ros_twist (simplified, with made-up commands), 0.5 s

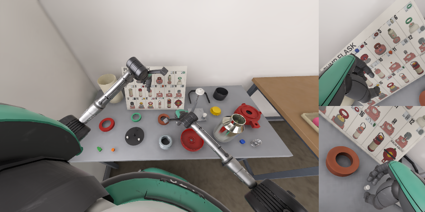R 470 37 727, 0 -1 -100, 93 36 0, 24, tips 15 28 124, 24 67 125, 6 67 125, -10 40 66, -22 39 59. L 519 239 924, 0 0 -100, -96 -27 0, 12, tips 15 -28 125, 15 -66 125, 6 -44 74, -10 -40 66, -22 -39 59. Base. Head 19 48. Camera 106 26 1343, 57 22 -79, 32 -95 -2

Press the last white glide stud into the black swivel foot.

right_twist: {linear: {x: 0.000, y: 0.001, z: -0.019}, angular: {x: 0.00, y: 0.00, z: 0.00}}
right_gripper: {position: 0.025}
right_thumb: {thumb_x: -0.001, thumb_y: -0.010, thumb_z: 0.002}
right_index: {index_x: 0.000, index_y: 0.000, index_z: 0.000}
right_middle: {middle_x: 0.002, middle_y: 0.004, middle_z: 0.002}
right_ring: {ring_x: 0.000, ring_y: 0.000, ring_z: 0.005}
right_little: {little_x: 0.000, little_y: 0.000, little_z: 0.002}
left_twist: {linear: {x: 0.000, y: 0.000, z: 0.000}, angular: {x: 0.00, y: 0.00, z: 0.00}}
left_gripper: {position: 0.012}
left_thumb: {thumb_x: 0.000, thumb_y: 0.000, thumb_z: 0.000}
left_index: {index_x: 0.000, index_y: 0.000, index_z: 0.000}
left_middle: {middle_x: 0.000, middle_y: 0.000, middle_z: 0.000}
left_ring: {ring_x: 0.000, ring_y: 0.000, ring_z: 0.000}
left_little: {little_x: 0.000, little_y: 0.000, little_z: 0.000}
cmd_vel: {linear: {x: 0.000, y: 0.000}, angular: {z: 0.000}}
head: {pan: 0.00, tilt: 0.00}
